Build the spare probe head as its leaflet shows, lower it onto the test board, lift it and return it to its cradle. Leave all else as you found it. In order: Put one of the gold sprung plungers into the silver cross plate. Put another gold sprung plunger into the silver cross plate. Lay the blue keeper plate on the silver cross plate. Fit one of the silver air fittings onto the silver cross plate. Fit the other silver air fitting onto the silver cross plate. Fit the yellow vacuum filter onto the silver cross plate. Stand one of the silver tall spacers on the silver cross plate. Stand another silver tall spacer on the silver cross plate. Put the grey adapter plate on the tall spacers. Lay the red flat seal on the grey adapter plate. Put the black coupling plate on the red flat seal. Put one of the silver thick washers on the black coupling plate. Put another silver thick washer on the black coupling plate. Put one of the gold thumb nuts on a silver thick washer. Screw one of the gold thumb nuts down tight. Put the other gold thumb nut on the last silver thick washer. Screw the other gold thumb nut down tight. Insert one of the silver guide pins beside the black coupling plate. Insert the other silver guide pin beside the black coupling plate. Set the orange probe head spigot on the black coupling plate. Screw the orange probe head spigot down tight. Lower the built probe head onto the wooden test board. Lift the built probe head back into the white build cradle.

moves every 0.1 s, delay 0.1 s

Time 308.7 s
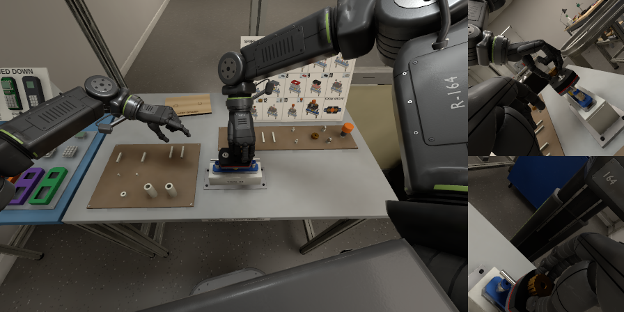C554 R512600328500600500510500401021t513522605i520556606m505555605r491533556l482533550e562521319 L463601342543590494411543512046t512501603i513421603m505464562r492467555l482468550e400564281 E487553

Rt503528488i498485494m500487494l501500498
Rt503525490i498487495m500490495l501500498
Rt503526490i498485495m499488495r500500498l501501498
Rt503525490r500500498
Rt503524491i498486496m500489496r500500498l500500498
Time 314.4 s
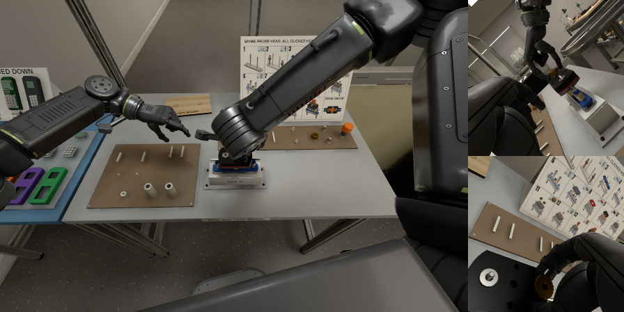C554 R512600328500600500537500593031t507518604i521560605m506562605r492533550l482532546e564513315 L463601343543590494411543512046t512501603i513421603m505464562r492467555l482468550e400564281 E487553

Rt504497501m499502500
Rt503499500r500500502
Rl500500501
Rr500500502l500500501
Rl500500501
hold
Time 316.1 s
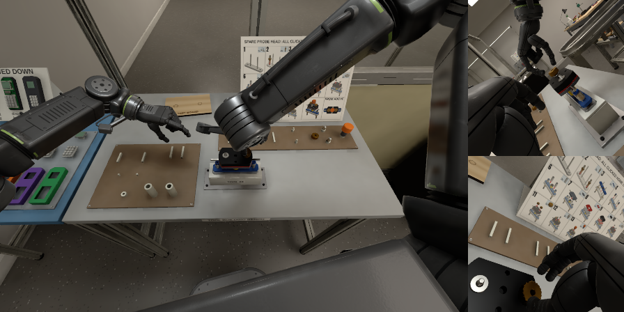C554 R514595330500600500532500595032t513518604i520562605m505562606r492534555l482533550e568505309 L463601343543590494411543512046t512501603i513421603m505464562r492467555l482468550e401564281 E487553

R533498519500476500500e564518490
R536500521500474500500e575533489
R539502522501474500500e581544484
R541504524501474500500e579553478
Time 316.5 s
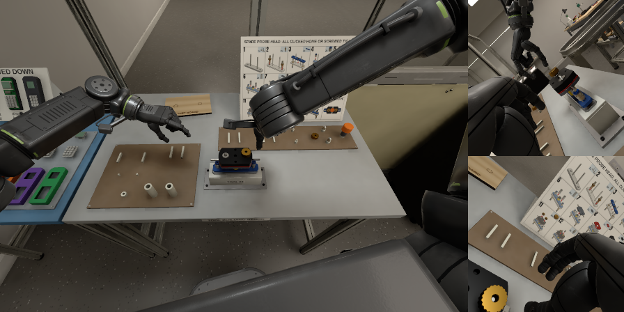C554 R522595335500600499510501599034t513516605i520563605m505563605r492534556l482533550e584509306 L463601343543590494411543512046t512501603i513421603m505464562r492467555l482468550e401564281 E487553

R542505524501475500500e572557472
R542506525501475500500e563557468
R542507525501475500500e551555467
R542508525501474499500e539549469
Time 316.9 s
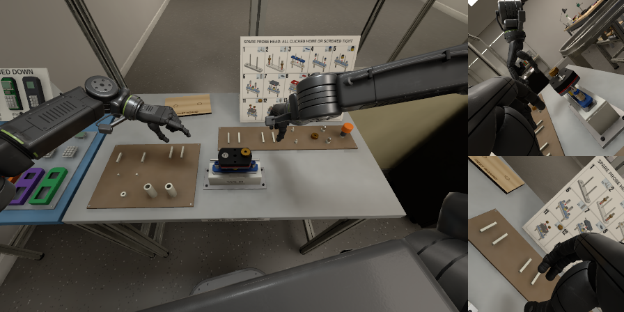C554 R535596343500600499482501598034t513516605i520563605m505563605r492534556l482533550e608526298 L463601343542590494410543512046t512501603i513421603m505464562r492467555l482468550e400564281 E487553

R541509525501474499500e530542472
R541509525501474499500e521533477
R541511525501474500500e515527482
R541511524501474500500e509522489
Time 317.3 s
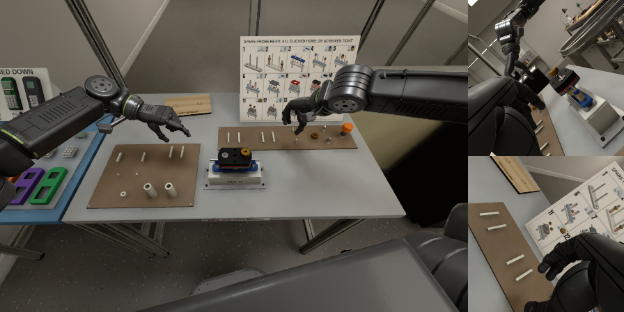C554 R548599352500600499455501589034t513516605i520563605m505563605r492534556l482533550e619540288 L463601343542590494410543512046t512501603i513421603m505464562r492467555l482468550e400564281 E487553

R540513524501474500500e504516496
R540514524501474500500
R539517524501474500500
R537518523501474500500
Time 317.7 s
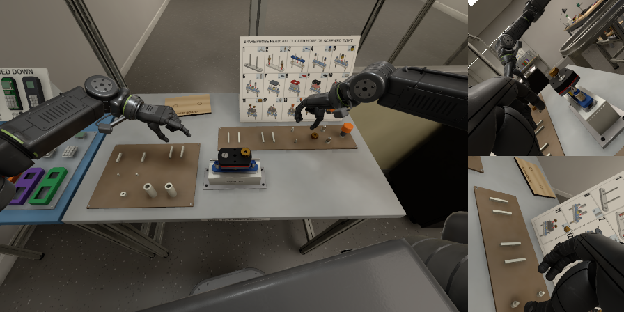C554 R561603360500600499431501572034t513516605i520563605m505563605r492534556l482533550e622547285 L463601343542590494410543512046t512501603i513421603m505464562r492467555l482468550e400564281 E487553

R534520522501474500500
R532521520501474500500
R527522517501474500500
R522523514501474500500
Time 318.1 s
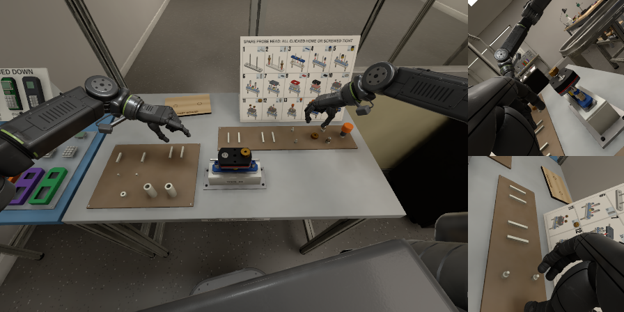C554 R573610368500600499413500550034t513516605i520563605m505563605r492534556l482533550e618548290 L463601343542590494410543512046t512501603i513421603m505464562r492467555l482468550e400564281 E487553

R517524510501474500500
R512523507501474500500
R507521504501478499500
R504518502501482499500
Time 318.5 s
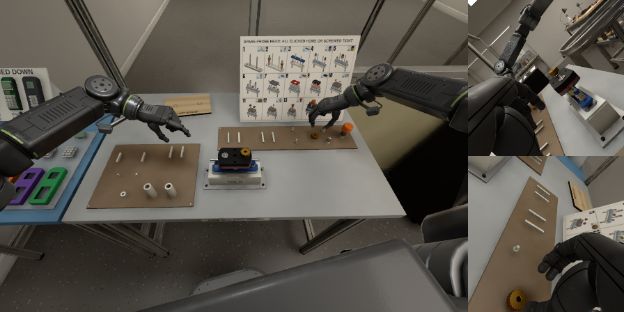C554 R580618372499600500403500523034t513516605i520563605m505563605r492534556l482533550e612552299 L463601342542590494410543512046t512501603i513421603m505464562r492467555l482468550e400564281 E487553

R501515500
R500511499
hold
hold
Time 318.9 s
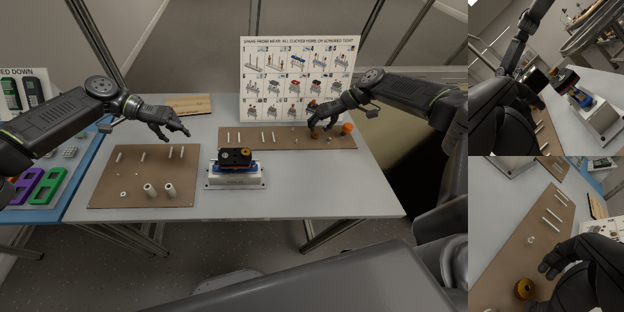C554 R581623373500600500400500507034t513516605i520563605m505563605r492534556l482533550e608556304 L463601342542590494410543512046t512501603i513421603m505464562r492467555l482468550e400564281 E487553

hold
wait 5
R496503497500499500500
R494508496
R494513496
